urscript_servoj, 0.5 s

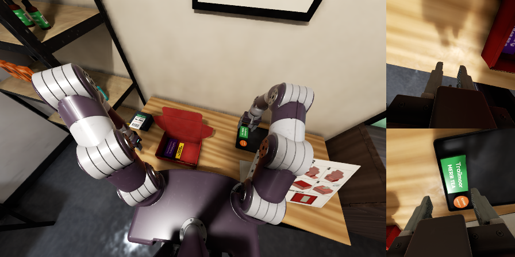R joints 11 40 24 81 1 36 -3, 496 -271 107, -1 1 -100, -15 -99 -1, 75. L joints 40 18 26 126 0 11 -47, 268 364 128, 0 1 -100, -12 -99 -1, 30. Torso joints 745. Base. Camera 11 9 807, 53 7 -85, 12 -99 0
servoj([0.1935, 0.6914, 0.4207, 1.4051, 0.0189, 0.6346, -0.0537]) # right
rq_move(52) # right
servoj([0.7014, 0.3104, 0.4474, 2.1914, -0.0055, 0.1840, -0.8158]) # left
rq_move(175) # left
set_torso([0.745])
set_base([0.000, 0.000, 0.0000])

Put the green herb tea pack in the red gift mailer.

servoj([0.2141, 0.7692, 0.4054, 1.3297, 0.0077, 0.6341, -0.0657]) # right
servoj([0.7003, 0.3105, 0.4473, 2.1914, -0.0101, 0.1848, -0.8101]) # left
set_base([0.000, 0.000, 0.0003])
